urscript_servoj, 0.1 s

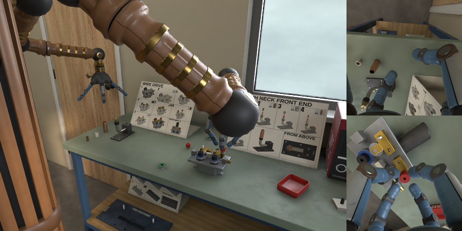R joints 50 49 -91 97 50 -94 101, 639 -194 131, -1 1 -100, 58 -82 -1, 32, tips 0 -26 179, 26 -1 179, 1 26 178, -27 0 179. L joints 101 70 -106 101 67 -79 -103, 451 655 168, 0 0 -100, 32 95 0, 50, tips 0 35 179, 146 0 157, 0 -35 179, -146 0 158. Torso joints 582. Base. Camera -91 -793 606, 57 74 -35, 79 -61 -1
servoj([0.8760, 0.8599, -1.5964, 1.6967, 0.8716, -1.6327, 1.7606]) # right
rq_move(213) # right
set_thumb([0.000, -0.026, 0.179]) # right
set_index([0.026, -0.001, 0.179]) # right
set_middle([0.001, 0.026, 0.178]) # right
set_ring([-0.027, 0.000, 0.179]) # right
servoj([1.7565, 1.2191, -1.8477, 1.7707, 1.1671, -1.3833, -1.7903]) # left
rq_move(189) # left
set_thumb([0.000, 0.035, 0.179]) # left
set_index([0.146, 0.000, 0.157]) # left
set_middle([0.000, -0.035, 0.179]) # left
set_ring([-0.146, 0.000, 0.158]) # left
set_torso([0.582])
set_base([0.000, 0.000, 0.0000])

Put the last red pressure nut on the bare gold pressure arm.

servoj([0.8103, 0.9159, -1.6077, 1.7116, 0.9180, -1.6272, 1.6382]) # right
rq_move(207) # right
set_thumb([0.000, -0.028, 0.179]) # right
set_index([0.029, -0.001, 0.179]) # right
set_middle([0.000, 0.028, 0.179]) # right
set_ring([-0.029, 0.000, 0.179]) # right
servoj([1.7555, 1.2186, -1.8476, 1.7680, 1.1676, -1.3826, -1.7919]) # left
rq_move(190) # left
set_index([0.145, 0.000, 0.157]) # left
set_middle([0.000, -0.036, 0.179]) # left
set_base([0.000, 0.000, -0.0001])
